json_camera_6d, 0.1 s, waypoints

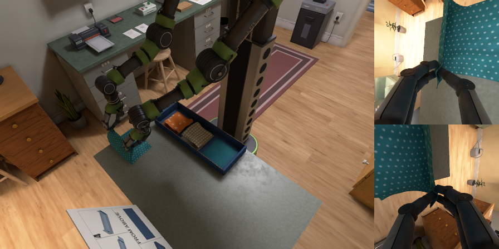R -391 19 1135, -31 89 33, -62 7 -78, 0, tips 0 -7 147, 12 5 147, -12 4 148. L -271 109 1049, -57 64 51, 62 -8 78, 0, tips 0 6 146, 12 -5 148, -12 -5 147. Base. Camera 950, -7 -64 -77
{"right": {"position": [-0.391, 0.019, 1.135], "rotation": [0.723, 0.444, -0.529, -0.618, 0.074, -0.783], "gripper": 0.000, "thumb": [0.000, -0.007, 0.147], "index": [0.012, 0.005, 0.147], "middle": [-0.012, 0.004, 0.148]}, "left": {"position": [-0.271, 0.109, 1.049], "rotation": [-0.545, -0.761, 0.353, 0.616, -0.078, 0.784], "gripper": 0.000, "thumb": [0.000, 0.006, 0.146], "index": [0.012, -0.005, 0.148], "middle": [-0.012, -0.005, 0.147]}, "base": [0.000, 0.000, 0.000]}

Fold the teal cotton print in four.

{"right": {"position": [-0.375, 0.012, 1.154], "rotation": [0.725, 0.441, -0.529, -0.600, 0.026, -0.800], "gripper": 0.000, "thumb": [0.000, 0.005, 0.141], "index": [0.012, -0.004, 0.144], "middle": [-0.012, -0.006, 0.144]}, "left": {"position": [-0.254, 0.103, 1.068], "rotation": [-0.534, -0.760, 0.371, 0.597, -0.028, 0.802], "gripper": 0.001, "thumb": [0.000, -0.004, 0.141], "index": [0.012, 0.004, 0.143], "middle": [-0.012, 0.004, 0.144]}, "base": [0.000, 0.000, 0.000]}
